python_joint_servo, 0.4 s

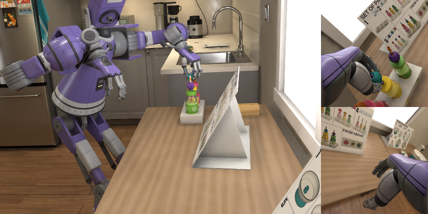R joints 72 79 -22 141 -113 96 -115, 405 -289 227, -1 0 -100, 97 -24 -1, 67, tips 15 6 125, 24 88 126, 7 88 125, -10 40 66. L joints 120 74 -83 140 63 -80 66, 431 213 192, 0 1 -100, -100 5 0, 25, tips 15 -27 124, 24 -66 125, 6 -67 125, -10 -42 56. Torso joints 392. Base. Camera 1312 -1229 548, -57 77 -28, 81 58 -6
right.servo_j([1.253, 1.379, -0.379, 2.470, -1.973, 1.677, -2.004])
right.gripper.move(0.067)
right.move_thumb(0.015, 0.006, 0.125)
right.move_index(0.024, 0.088, 0.126)
right.move_middle(0.007, 0.088, 0.125)
right.move_ring(-0.010, 0.040, 0.066)
left.servo_j([2.093, 1.283, -1.442, 2.448, 1.097, -1.388, 1.151])
left.gripper.move(0.025)
left.move_thumb(0.015, -0.027, 0.124)
left.move_index(0.024, -0.066, 0.125)
left.move_middle(0.006, -0.067, 0.125)
left.move_ring(-0.010, -0.042, 0.056)
torso.move(0.392)
base.move(0.000, 0.000, 0.000)

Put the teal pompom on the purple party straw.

left.servo_j([2.064, 1.286, -1.457, 2.448, 1.057, -1.367, 1.159])
left.gripper.move(0.010)
left.move_thumb(0.015, -0.039, 0.121)
left.move_index(0.023, -0.061, 0.124)
left.move_middle(0.006, -0.062, 0.123)
left.move_ring(-0.010, -0.043, 0.056)
